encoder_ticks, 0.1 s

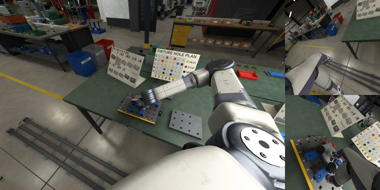R joints 86 55 -112 126 35 -78 105, 481 -234 957, -1 0 -100, 93 -35 -1, 46, tips 15 16 124, 23 77 126, 6 77 125, -10 40 61, -22 40 55. L joints -7 74 45 119 80 -95 17, 412 464 1216, 0 0 -100, -100 0 0, 96, tips 15 12 123, 21 -106 124, 4 -106 125, -13 -107 122, -28 -104 102. Torso joints 785. Base. Head -28 47. Camera 120 -37 1497, 61 -32 -73, -47 -88 0
3028,2677,769,3477,2447,1166,3243,46,15,16,124,23,77,126,6,77,125,-10,40,61,-22,40,55,1963,2892,2559,3402,2957,969,2247,96,15,12,123,21,-106,124,4,-106,125,-13,-107,122,-28,-104,102,785,0,0,2048,1732,2578

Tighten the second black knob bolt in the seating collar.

3082,2777,712,3470,2459,1462,2892,44,15,16,124,23,76,125,6,76,125,-10,41,64,-22,40,57,1964,2895,2558,3400,2958,969,2246,96,15,12,123,21,-106,124,4,-106,125,-13,-107,122,-28,-104,102,784,0,0,2048,1732,2578
